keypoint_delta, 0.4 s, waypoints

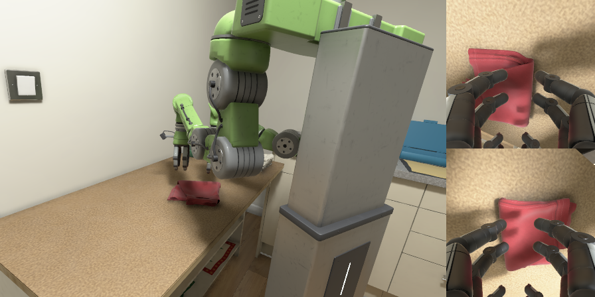R -8 363 929, 0 99 -13, 3 -13 -99, 35, tips 18 -26 146, 18 26 146, -18 25 146, -18 -25 146. L -142 363 938, 4 100 -9, -3 9 100, 35, tips 18 25 146, 18 -25 147, -18 -25 146, -18 25 147. Base. Camera 466, 3 28 96, 100 -10 0

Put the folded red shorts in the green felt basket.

R501524527500499492500498501t500501500i500499500m500500500r500500500 L523527521493501481493496491t500500500i500500500m500500500r500500500
